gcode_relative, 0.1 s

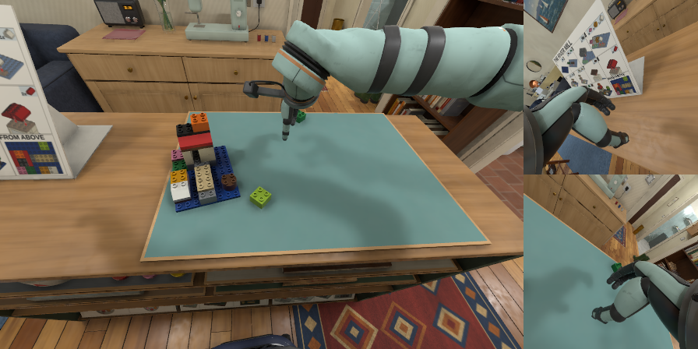R 608 -138 75, -1 1 -100, 93 -38 -1, 48, tips 12 9 104, 18 70 106, 3 69 105. L 437 321 151, 0 0 -100, -77 -64 0, 44, tips 12 -11 104, 18 -67 105, 3 -67 105. Base. Head -9 32. Camera 251 -13 347, 63 -13 -77, -14 -99 5

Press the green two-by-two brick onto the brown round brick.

T1 G91 G1 X15.6 Y-9.0 Z-1.1 A0.1 B-0.1 C-3.5 S48.3
